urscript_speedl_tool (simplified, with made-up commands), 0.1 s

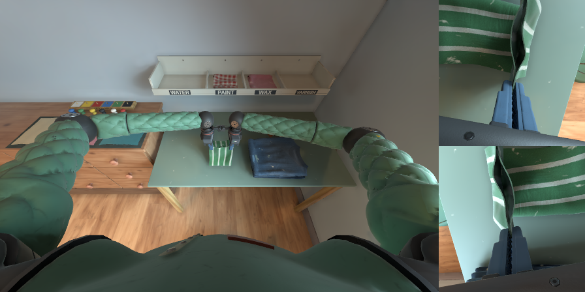R 70 715 539, -10 99 -9, -10 8 99, 3. L -49 713 539, 10 99 -9, -9 -8 -99, 3. Base. Head 0 52. Camera 1620, 0 79 61, 100 0 0

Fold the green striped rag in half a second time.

right: speedl(in_tool([-0.016, 0.113, 0.017, 0.40, 0.04, 0.03]), a=5)
right: rq_move(241)
left: speedl(in_tool([-0.013, -0.116, 0.015, -0.36, 0.03, -0.03]), a=5)
left: rq_move(241)
set_base([0.000, 0.000, 0.00])
set_head([0.00, 0.00])
